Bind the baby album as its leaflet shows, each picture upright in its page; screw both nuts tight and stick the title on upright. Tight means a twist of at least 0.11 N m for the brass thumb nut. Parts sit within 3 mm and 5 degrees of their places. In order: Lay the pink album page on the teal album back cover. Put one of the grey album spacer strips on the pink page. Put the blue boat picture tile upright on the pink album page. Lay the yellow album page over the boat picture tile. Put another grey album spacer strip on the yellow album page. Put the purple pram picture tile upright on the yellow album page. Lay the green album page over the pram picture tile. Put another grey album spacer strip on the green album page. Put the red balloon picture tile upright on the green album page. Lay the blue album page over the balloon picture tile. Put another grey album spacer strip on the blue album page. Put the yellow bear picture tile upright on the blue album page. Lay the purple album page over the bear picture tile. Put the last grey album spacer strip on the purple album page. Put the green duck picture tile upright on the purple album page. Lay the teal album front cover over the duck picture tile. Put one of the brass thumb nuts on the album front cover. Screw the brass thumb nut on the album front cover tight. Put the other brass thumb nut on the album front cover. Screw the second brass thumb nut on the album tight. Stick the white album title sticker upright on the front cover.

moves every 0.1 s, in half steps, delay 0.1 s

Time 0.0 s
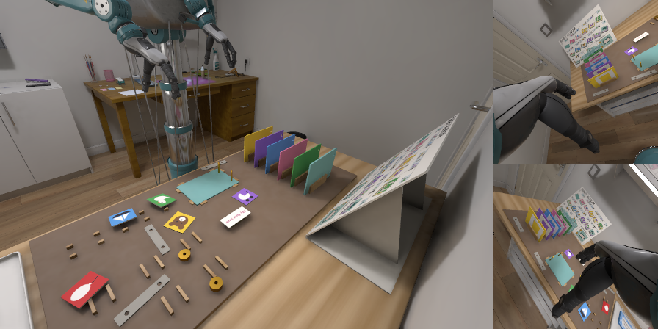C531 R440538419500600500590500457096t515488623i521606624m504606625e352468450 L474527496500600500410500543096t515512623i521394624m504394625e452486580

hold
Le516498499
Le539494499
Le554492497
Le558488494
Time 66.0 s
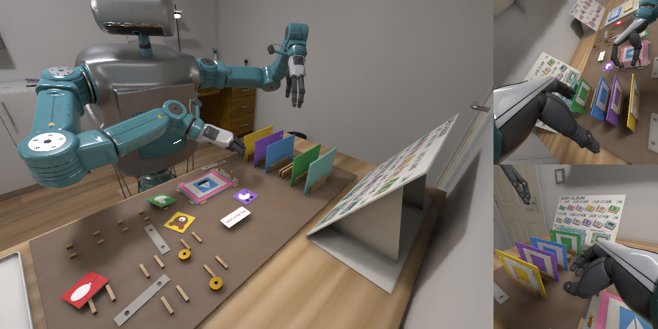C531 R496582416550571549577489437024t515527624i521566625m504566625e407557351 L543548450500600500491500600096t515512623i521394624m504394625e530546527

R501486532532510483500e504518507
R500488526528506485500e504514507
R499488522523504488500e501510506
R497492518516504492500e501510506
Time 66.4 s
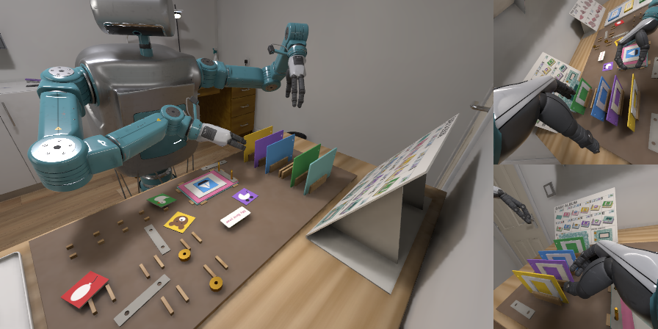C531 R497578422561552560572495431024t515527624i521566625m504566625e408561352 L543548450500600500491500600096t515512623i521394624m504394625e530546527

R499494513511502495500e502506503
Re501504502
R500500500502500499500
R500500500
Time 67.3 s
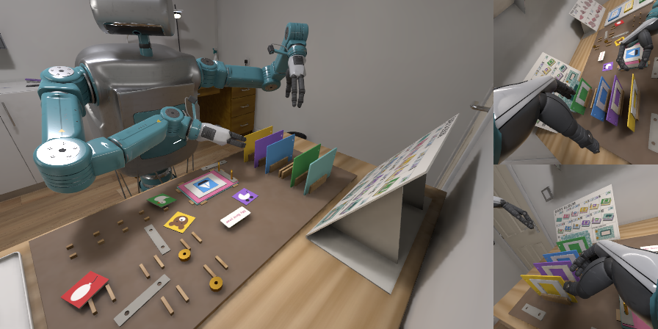C531 R497577425564546562571498429024t515527624i521566625m504566625e410563354 L543548450500600500491500600096t515512623i521394624m504394625e530545527

R527520528e528514525
R515512517e517510515
Re505504504
hold
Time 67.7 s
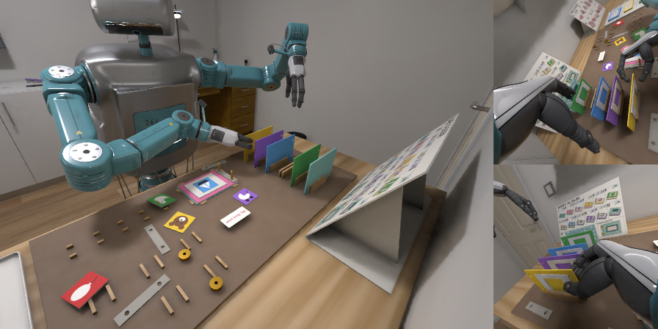C531 R503582432564546562571498429024t515527624i521566625m504566625e416566359 L543548450500600500491500600096t515512623i521394624m504394625e530545527

hold
Rt500502500i500498500m500498500
Rt500505500i500496500m500495500
hold
Rt500504500i500496500m500495500
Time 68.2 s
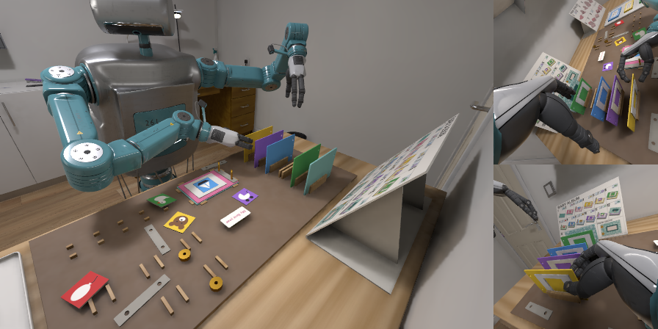C531 R503582432564546562571498429022t515528624i521566625m504565625e416566359 L543548450500600500491500600096t515512623i521394624m504394625e530545527

Rt500503500i500496500m500495500
Rt500503500i500496500m500495500
Rt500503500i500496500m500495500
Rt500503500i500495500m500495500
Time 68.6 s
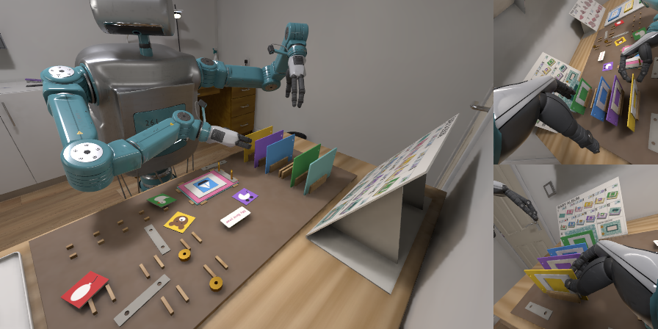C531 R503582432564546562571498429011t515533624i521560625m504558625e416566359 L543548450500600500491500600096t515512623i521394624m504394625e530545527

Rt500504500i500495500m500495500
Ri500495500m500495500
Ri500495500m500500499
Rt500503499i500498499m500498499
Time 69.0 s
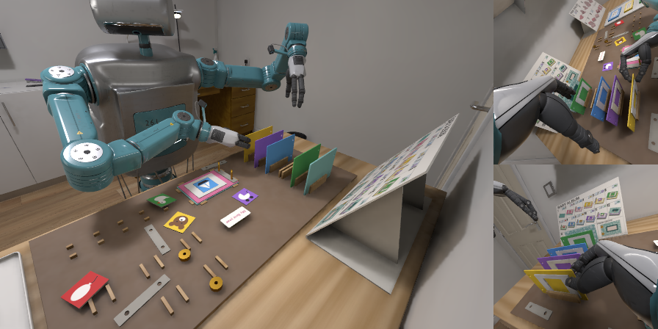C531 R503582431564546562571498429003t516536624i521555625m504554626e416566359 L543548450500600500491500600096t515512623i521394624m504394625e530545527

Rt501512496i500493497m500495497
Rt502520492i499488494m501492496
Rt502522491i499487494m501491496
Ri499487494m501491496
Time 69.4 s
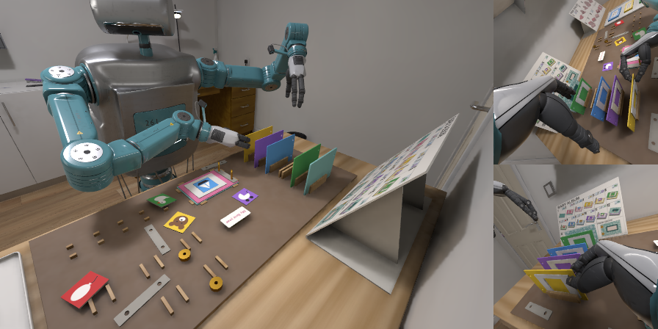C531 R503582431564546562571498429000t515540623i521553625m504553625e416566359 L543548450500600500491500600096t515512623i521394624m504394625e530545527

R500496500i499486494m500490496
R500474500m500490495
R498448497t504519492e508468490
R480436479e490454473
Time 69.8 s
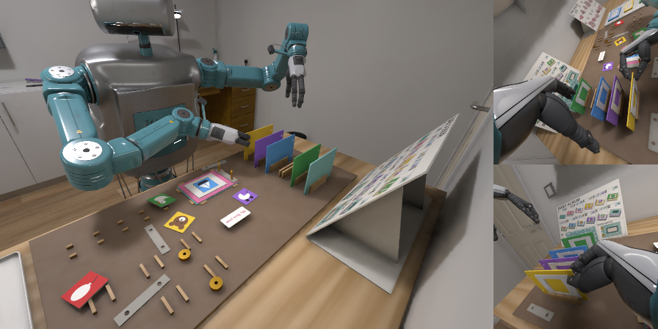C531 R503578431564546562571498429000t515540623i522552625m503552626e416565359 L543548450500600500491500600096t515512623i521394624m504394625e530545527

R459434457502500499500e462450458
R447450441510500508500e437452448
R447468434518500517500e422456450
R457488439524502523500e423466461
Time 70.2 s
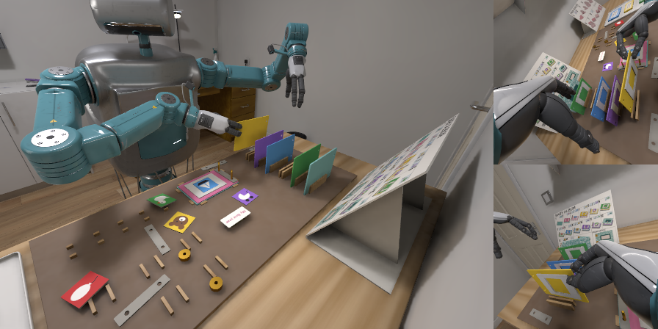C531 R494566422562545564571504429000t515540623i523552625m503552625e409555351 L543548450500600500491500600096t515512623i521394624m504394625e530545527

R467502447526502526500e435472472
R477510456527502528500e447476479
R481514458529502527500e452478483
R482514460529502527500
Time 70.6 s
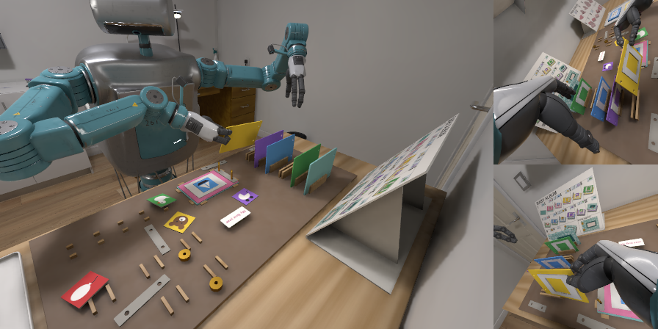C531 R488566411554543572566531431000t516540623i523552625m503551625e395549344 L543548450500600500491500600096t515512623i521394624m504394625e530545527

R481516458527502528500
R480514461526500526500
R480514461528500525500
R480516461529502527500
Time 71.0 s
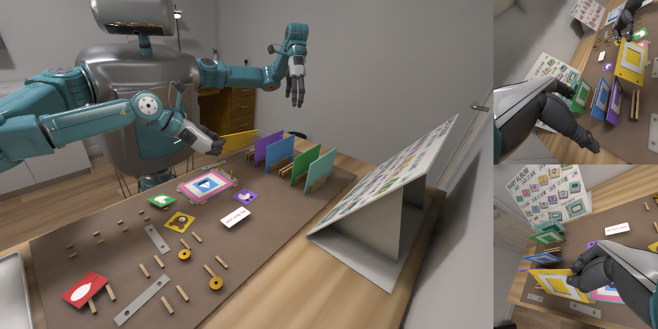C531 R483569403547538580557556440000t516540623i523552625m503551625e386545342 L543548450500600500491500600096t515512623i521394624m504394625e530545527

R480516461527502528500
R480516461527502528500
R480516461529502527500
R480516461529502527500
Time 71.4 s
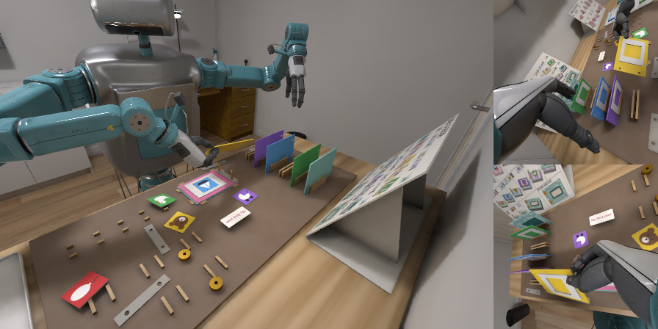C531 R479572394542530586542577452000t516540623i523552625m503551625e380545341 L543548450500600500491500600096t515512623i521394624m504394625e530545527

R480516461529500527500
R480516461529500527500i497486493m501493496
R478516462527502528500
R478516462526502526500
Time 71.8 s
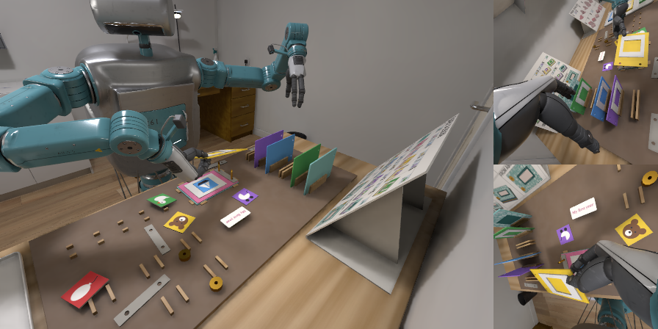C531 R474576386538519591524592470000t516540623i521552625m503551625e378548341 L543548450500600500491500600096t515512623i521394624m504394625e530545527

R481516462528502525500e503504501
R481520462529500527500
R482522464526500526500
R486534474519500519500
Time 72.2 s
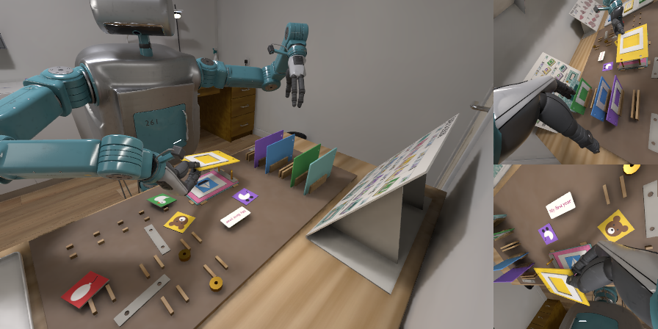C531 R471578378536509593507599487000t515540623i519552625m503551624e378549341 L543548450500600500491500600096t515512623i521394624m504394625e530545527

R490542485509500511500
R494530494504500507500
R499510498
hold
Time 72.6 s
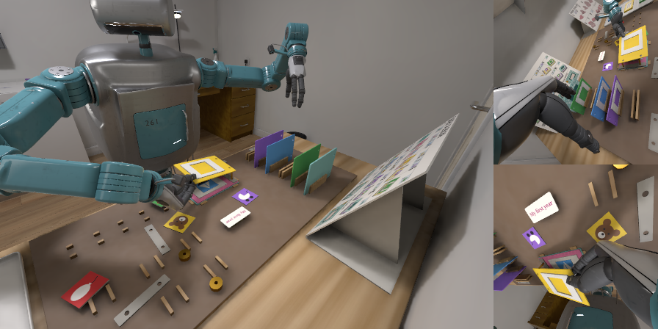C531 R468585375535504593497600497000t515540623i519552625m503551624e380553342 L543548450500600500491500600096t515512623i521394624m504394625e530545527

hold
R500508500501504490500
R500516500500506481500
R499518498501506478500
R499516498500504481500
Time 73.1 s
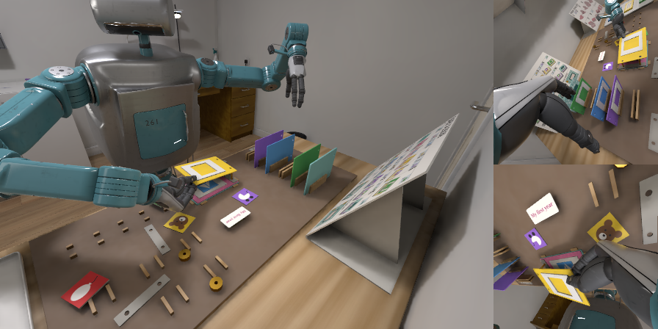C531 R468587375538501593503600497000t515540623i519552625m503551624e377555343 L543548450500600500491500600096t515512623i521394624m504394625e530545527

R500510500500502488500
hold
hold
R500502500502502499500t502520492m501494498
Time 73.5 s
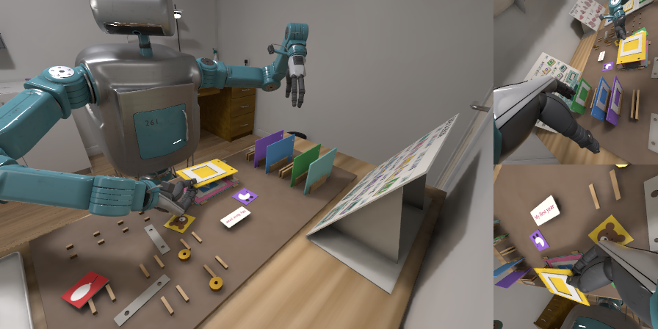C531 R468589374539498592512599497000t515540623i519552625m503551624e374557343 L543548450500600500491500600096t515512623i521394624m504394625e530545527

R498502501503502498500
R500502500
R502500499500500500500
R501500502
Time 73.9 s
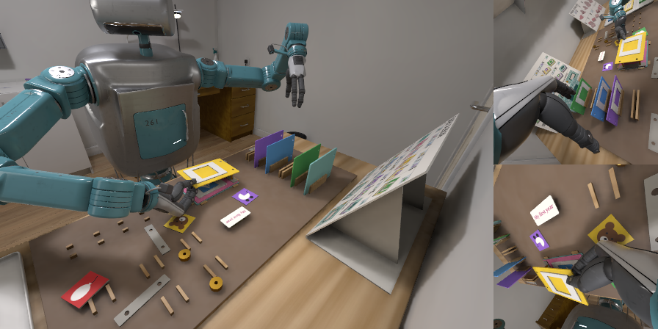C531 R468589374540496592513599498000t515540624i519552625m503551625e374558343 L543548450500600500491500600096t515512623i521394624m504394625e530545527

R499500503499500503500
hold
R498500501498500501500
R497502499497500502500
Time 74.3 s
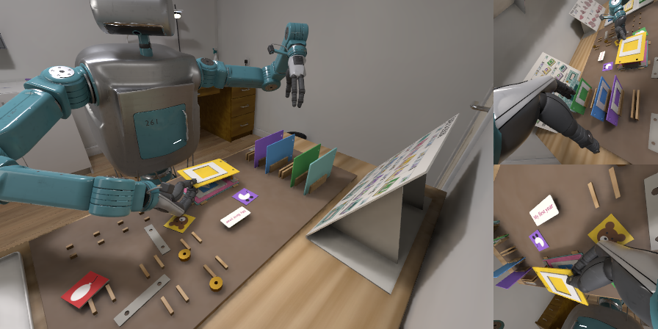C531 R468589375540497592512599498000t515540624i519552625m503551625e374558343 L543548450500600500491500600096t515512623i521394624m504394625e530545527

hold
R501500497
R503500498498500501500
R503498501494500506500
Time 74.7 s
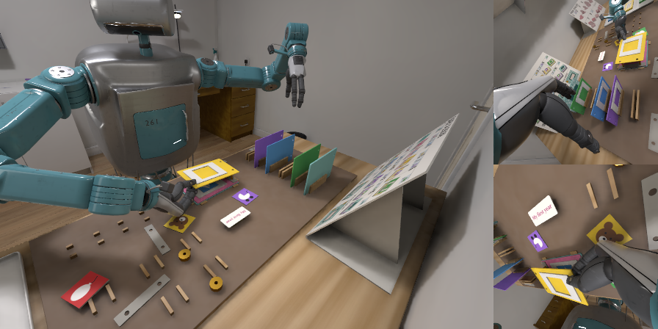C531 R468590374540499592511599496000t515540624i519552625m503551625e374557343 L543548450500600500491500600096t515512623i521394624m504394625e530545527

R502498503490500511500
R502498503490500511500
R502498503491500508500
R501500502494500506500
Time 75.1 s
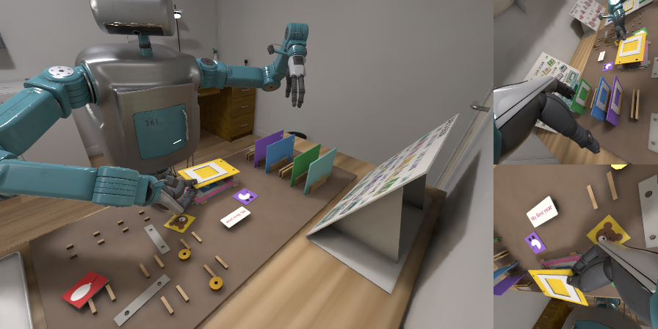C531 R469589375540505591506599492000t515540624i519552625m503551625e375555343 L543548450500600500491500600096t515512623i521394624m504394625e530545527

hold
R500500500
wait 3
R499498498500496500500
R499496498500492500500
